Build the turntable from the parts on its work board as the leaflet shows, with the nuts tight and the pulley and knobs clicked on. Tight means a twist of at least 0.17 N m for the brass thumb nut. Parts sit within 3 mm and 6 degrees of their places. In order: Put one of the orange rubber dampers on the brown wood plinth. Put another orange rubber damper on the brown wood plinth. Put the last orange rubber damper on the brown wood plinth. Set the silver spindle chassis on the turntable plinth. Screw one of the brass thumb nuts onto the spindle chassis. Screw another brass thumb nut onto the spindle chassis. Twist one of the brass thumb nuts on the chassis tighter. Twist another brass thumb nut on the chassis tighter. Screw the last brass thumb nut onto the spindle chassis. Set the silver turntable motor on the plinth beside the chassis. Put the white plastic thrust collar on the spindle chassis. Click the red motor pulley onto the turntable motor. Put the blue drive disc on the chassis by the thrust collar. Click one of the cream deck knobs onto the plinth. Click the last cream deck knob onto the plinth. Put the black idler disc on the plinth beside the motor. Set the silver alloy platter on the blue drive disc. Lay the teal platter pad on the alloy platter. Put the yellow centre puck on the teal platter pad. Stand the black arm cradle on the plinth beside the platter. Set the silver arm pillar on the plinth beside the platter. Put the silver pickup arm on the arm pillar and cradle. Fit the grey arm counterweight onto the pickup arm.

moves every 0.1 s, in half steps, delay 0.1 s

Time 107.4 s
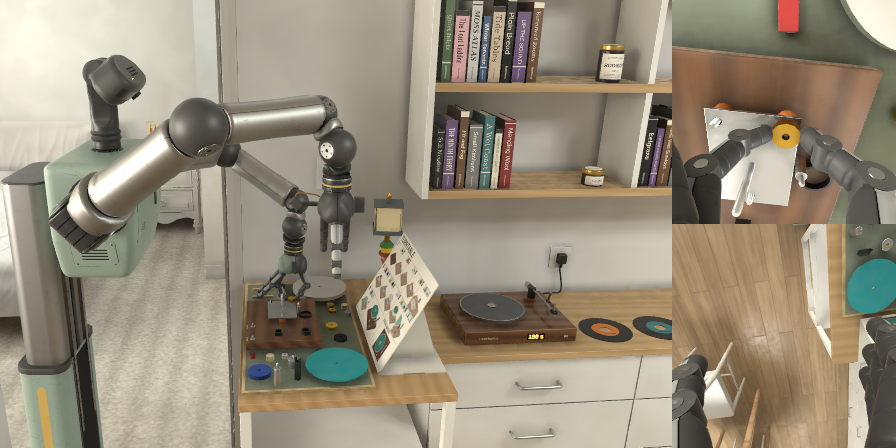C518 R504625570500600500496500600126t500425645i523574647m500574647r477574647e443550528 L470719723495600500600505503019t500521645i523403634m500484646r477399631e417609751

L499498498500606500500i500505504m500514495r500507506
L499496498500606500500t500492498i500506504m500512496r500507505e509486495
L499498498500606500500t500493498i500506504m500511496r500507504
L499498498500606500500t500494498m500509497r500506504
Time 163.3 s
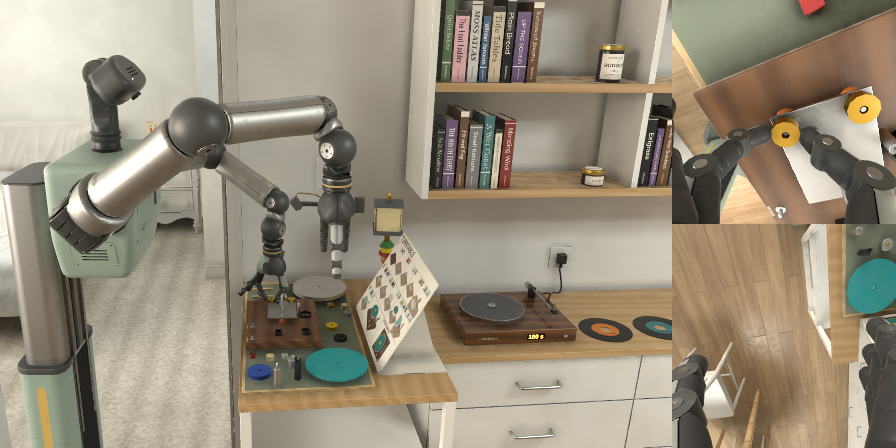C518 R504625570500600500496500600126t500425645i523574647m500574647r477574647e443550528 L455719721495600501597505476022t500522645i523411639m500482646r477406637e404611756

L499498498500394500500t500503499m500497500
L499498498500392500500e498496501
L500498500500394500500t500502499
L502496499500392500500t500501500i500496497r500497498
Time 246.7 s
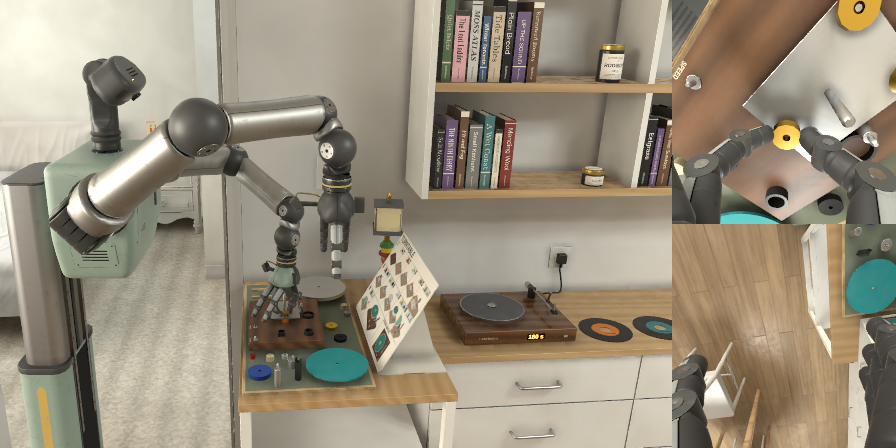C518 R504625570500600500496500600126t500425645i523574647m500574647r477574647e443550528 L467719698496600497577505564020t500522645i523401632m500484646r477401632e423614746

L499498498500608500500t500491497i500506505m500514495r500506505
L499498498500606500500i500508506
L499498498499608498500t500493498i500502502m500510496
L499498498499608498500t500498500i500497498m500503499r500498499e514486492
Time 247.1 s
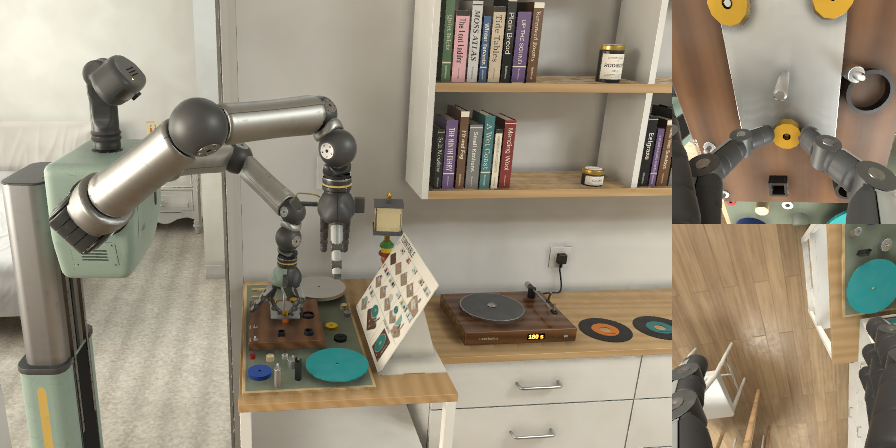C518 R504625570500600500496500600126t500425645i523574647m500574647r477574647e443550528 L467719698495600501599505489019t500521644i523409639m500485646r477405636e426612744

L499498498502594499500t500501500i500493495m500499500r500496497
L498498497502520499500t500501500m500499500
L498498497500438500500t500501500m500499500
L497498500500398500500t500502500
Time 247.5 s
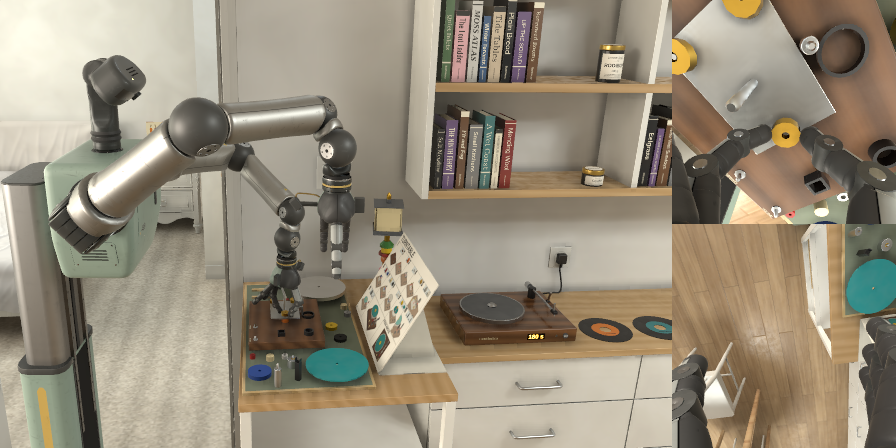C518 R504625570500600500496500600126t500425645i523574647m500574647r477574647e443550528 L467719698496600502589505454022t500522645i523404635m500483646r477402634e428610743

L497498500500392500500t500502500m500499500
L497500500500392500500e491510505
L497498500500394500500
L498498497500392500500i500498498m500497500r500498498
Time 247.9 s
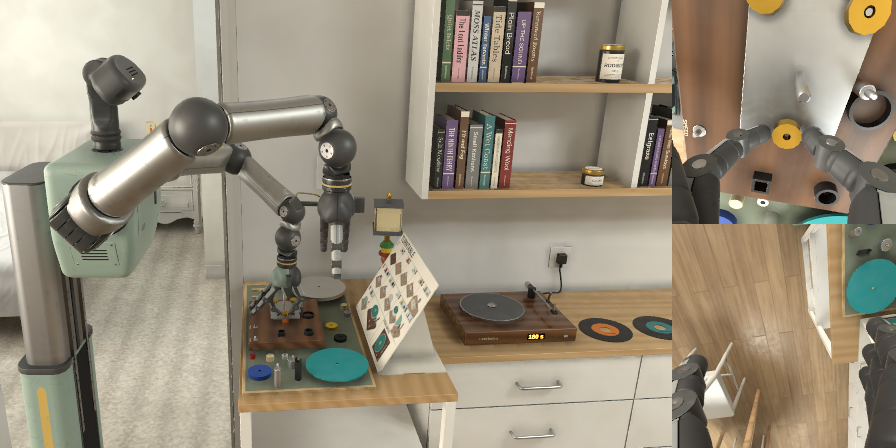C518 R504625570500600500496500600126t500425645i523574647m500574647r477574647e443549528 L467719698495600499595505532025t500524645i523403634m500482646r477402633e425613745

L498500497500392500500t500499500i500494495m500500501r500496496
L499498498500392500500t500496500r500496496e488508507
L499498498500408500500
L499498498500482500500t500499500m500503499
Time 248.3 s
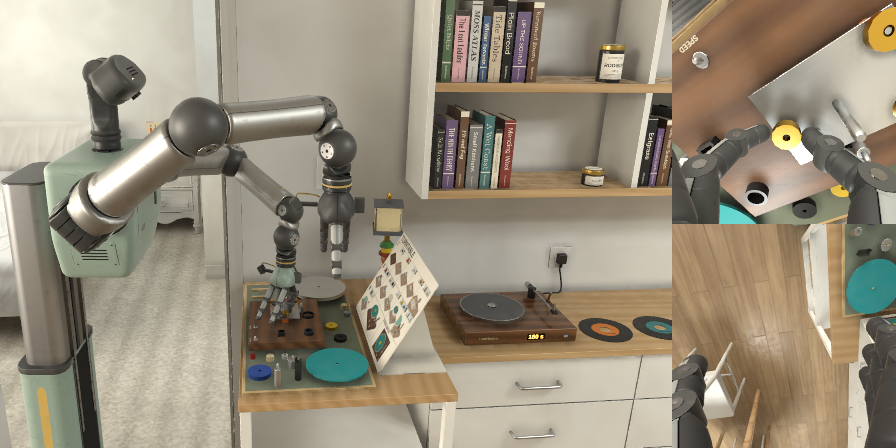C518 R504625570500600500496500600126t500425645i523574647m500574647r477574647e443550528 L467719698498600496543505590024t500523645i523399631m500481647r477402633e422615747

L498498497500562500500t500496499i500501500m500509497r500497498
L498498497500600500500t500498500i500499499m500500499e520488489
L498498497500608500500i500499499m500503499r500496496
L498498497500608500500t500494498i500499499m500507498r500499499
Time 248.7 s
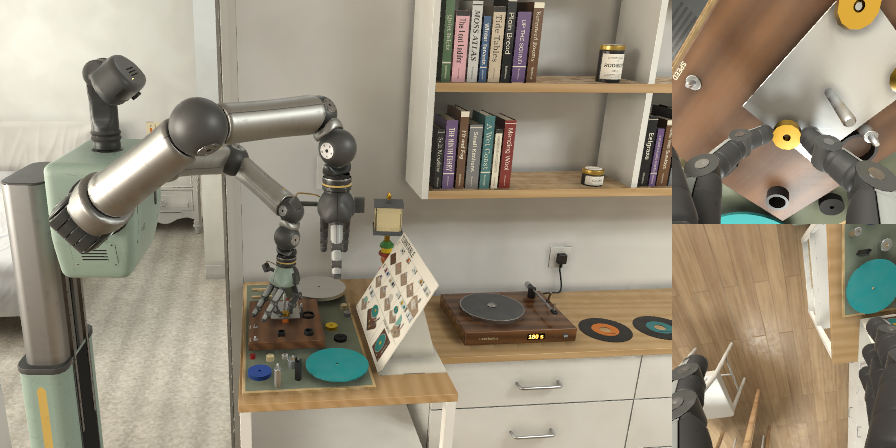C518 R504625570500600500496500600126t500425645i523574647m500574647r477574647e443550528 L467719698496600497577505564021t500522645i523401632m500483646r477400632e423614746

L498498497500608500500t500491497i500503503m500513496r500505504
L499498498500606500500i500506505r500506505e518490488
L497498500500610500500t500494498m500508497r500504503
L498498497500610500500t500498499i500499499m500502499r500498498
